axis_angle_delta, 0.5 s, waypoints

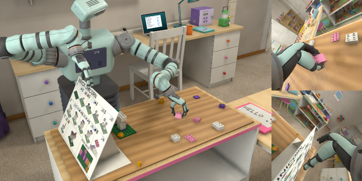R 516 -152 331, 3 0 -100, 100 0 3, 81, tips 13 -10 103, 18 89 104, 3 89 105. L 593 274 73, 2 2 -100, -71 -70 -3, 28, tips 13 -19 104, 20 -60 105, 6 -60 105. Base. Camera 1528 -441 797, -80 41 -45, 47 88 -4

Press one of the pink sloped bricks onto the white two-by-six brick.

right position: 0.0 0.0 0.0; rotation: -0.48 -0.88 -0.07 0.1; thumb: 0.0 0.0 0.0
left position: -5.2 -7.4 2.9; rotation: 0.02 0.01 -1.00 33.8; gripper: 1.3; thumb: 0.1 -0.5 -0.2; index: 0.0 0.3 -0.1; middle: 0.0 0.3 -0.1
